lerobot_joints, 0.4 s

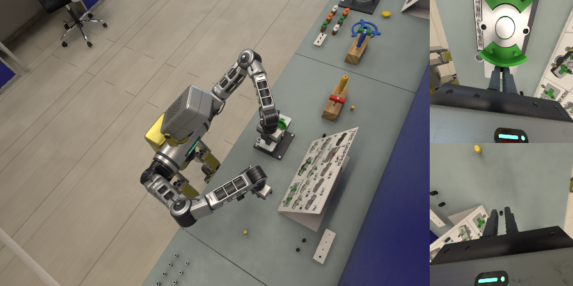R joints 120 14 -101 76 -61 93 156, 463 -31 177, 0 0 -100, -100 9 0, 16. L joints -28 133 38 115 -55 76 128, 375 240 128, 0 0 -100, 99 -13 0, 7. Torso joints 302. Base. Camera 636 -338 1316, -36 32 -88, 82 55 -13
{"right_j1.pos": 119.6, "right_j2.pos": 13.6, "right_j3.pos": -101.0, "right_j4.pos": 76.4, "right_j5.pos": -61.4, "right_j6.pos": 93.4, "right_j7.pos": 155.9, "right_grip.pos": 14, "left_j1.pos": -28.4, "left_j2.pos": 133.4, "left_j3.pos": 37.7, "left_j4.pos": 115.4, "left_j5.pos": -55.2, "left_j6.pos": 75.6, "left_j7.pos": 128.2, "left_grip.pos": 6, "t1.pos": 302.3, "forward.pos": 0.0, "left.pos": 0.0, "turn_left.pos": 0.0}

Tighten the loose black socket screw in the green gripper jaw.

{"right_j1.pos": 119.6, "right_j2.pos": 13.6, "right_j3.pos": -101.0, "right_j4.pos": 76.4, "right_j5.pos": -61.4, "right_j6.pos": 93.5, "right_j7.pos": 155.9, "right_grip.pos": 14, "left_j1.pos": -34.1, "left_j2.pos": 129.2, "left_j3.pos": 45.8, "left_j4.pos": 115.3, "left_j5.pos": -59.3, "left_j6.pos": 80.6, "left_j7.pos": 81.4, "left_grip.pos": 0, "t1.pos": 302.1, "forward.pos": 0.0, "left.pos": 0.0, "turn_left.pos": 0.0}
